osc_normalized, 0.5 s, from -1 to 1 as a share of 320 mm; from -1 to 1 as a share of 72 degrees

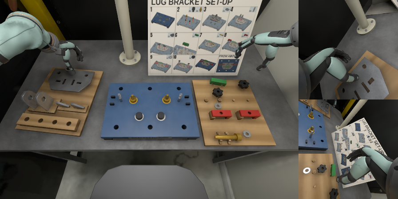R 481 -315 194, 0 0 -100, 76 65 -1, 60, tips 13 3 104, 18 76 105, 3 76 105. L 567 302 97, -13 2 -99, -97 22 13, 49, tips 13 -9 104, 20 -70 105, 6 -70 105. Base. Head 0 50. Camera 156 0 510, 50 0 -87, 0 -100 0

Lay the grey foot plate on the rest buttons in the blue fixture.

[0.000, 0.001, 0.000, 0.000, 0.000, 0.000, -0.49, 0.000, 0.000, 0.000, 0.000, 0.000, 0.000, 0.000, 0.000, 0.000, 0.031, 0.128, -0.057, 0.003, 0.016, 0.075, -0.29, 0.000, 0.000, 0.000, 0.000, 0.000, 0.000, 0.000, 0.000, 0.000, 0.000, 0.000, 0.000, 0.000, 0.000]
